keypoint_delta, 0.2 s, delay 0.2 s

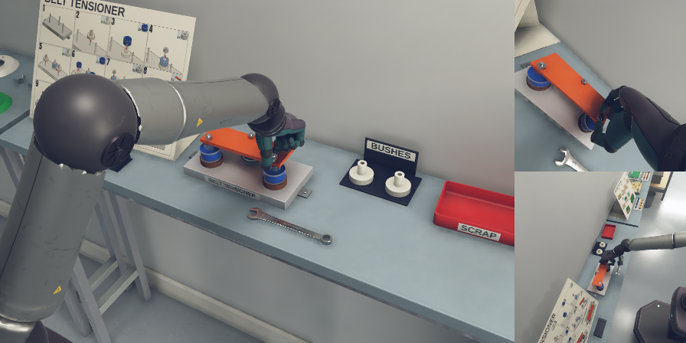R -6 683 850, -1 100 -2, 36 2 93, 9, tips 17 30 106, 18 64 108, 6 43 73, -10 40 64, -22 39 58. Base. Camera 1641, -4 64 77, 100 6 0

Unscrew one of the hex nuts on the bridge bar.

R501496497480500517520500491t500500500i500500500m501500501r500500502l501500502 B500500500
